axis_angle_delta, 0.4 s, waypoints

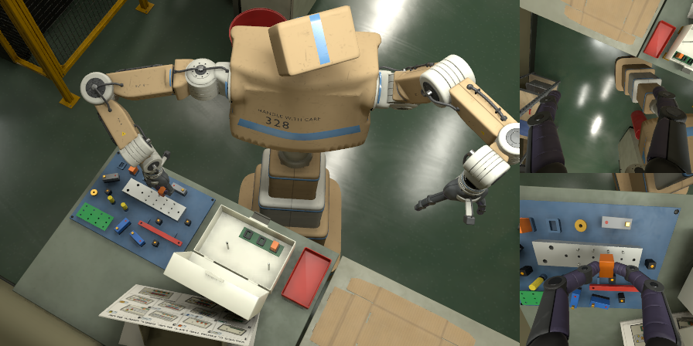R 206 -442 104, 0 0 -100, 40 92 0, 13, tips 0 -15 144, 0 15 145. L 379 372 517, 0 0 -100, 0 -100 0, 126, tips 0 75 146, 0 -74 147. Base. Camera 882 -37 1718, -43 -5 -90, -8 100 -1

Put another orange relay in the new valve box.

right position: 10.5 12.6 3.3; rotation: 0.93 0.34 -0.15 0.2; gripper: 0.0; thumb: 0.0 2.6 -1.5; index: 0.0 -3.9 -2.5
left position: -0.1 0.1 0.1; rotation: -0.66 -0.75 0.04 0.1
base: 0.0 0.0 0.0
